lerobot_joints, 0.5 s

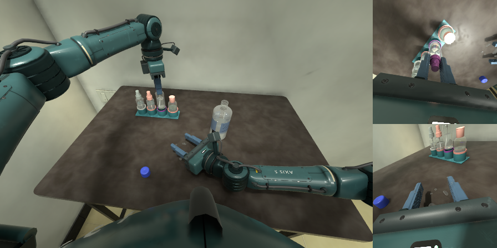R joints 56 36 -97 119 -29 -37 -92, 424 53 34, 63 75 -21, 76 -65 0, 56. L joints 95 20 -88 55 92 -95 -30, 603 161 130, 0 0 -100, -91 -41 0, 22. Torso joints 267. Base. Head 5 45. Camera 110 7 440, 70 6 -71, 9 -100 0
{"right_j1.pos": 55.8, "right_j2.pos": 36.3, "right_j3.pos": -96.8, "right_j4.pos": 119.3, "right_j5.pos": -29.2, "right_j6.pos": -37.4, "right_j7.pos": -91.6, "right_grip.pos": 51, "left_j1.pos": 94.6, "left_j2.pos": 20.3, "left_j3.pos": -88.1, "left_j4.pos": 55.5, "left_j5.pos": 91.6, "left_j6.pos": -95.1, "left_j7.pos": -30.4, "left_grip.pos": 20, "t1.pos": 266.8, "forward.pos": 0.0, "left.pos": 0.0, "turn_left.pos": 0.0, "pan.pos": 5.0, "tilt.pos": 45.0}

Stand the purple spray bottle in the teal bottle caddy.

{"right_j1.pos": 55.7, "right_j2.pos": 36.3, "right_j3.pos": -96.8, "right_j4.pos": 119.3, "right_j5.pos": -29.3, "right_j6.pos": -37.4, "right_j7.pos": -91.5, "right_grip.pos": 51, "left_j1.pos": 94.1, "left_j2.pos": 20.2, "left_j3.pos": -88.2, "left_j4.pos": 55.4, "left_j5.pos": 91.3, "left_j6.pos": -94.6, "left_j7.pos": -30.5, "left_grip.pos": 0, "t1.pos": 266.8, "forward.pos": 0.0, "left.pos": 0.0, "turn_left.pos": 0.0, "pan.pos": 5.0, "tilt.pos": 45.0}
